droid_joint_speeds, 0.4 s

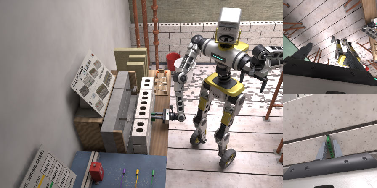R joints 58 -8 -148 40 -152 98 -33, 540 -202 104, 68 -73 4, -73 -68 0, 22. L joints 13 127 19 111 137 -103 28, 279 337 559, 0 0 -100, 0 -100 0, 110. Torso joints 480. Base. Camera 1357 793 1470, -44 -60 -66, -76 64 -8

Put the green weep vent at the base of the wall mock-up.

[0.00, -0.02, 0.01, 0.05, 0.01, 0.06, 0.01, 0.80, 0.00, 0.00, 0.00, 0.00, 0.00, 0.00, 0.00, 0.00, 0.000, 0.000, 0.000, 0.000]
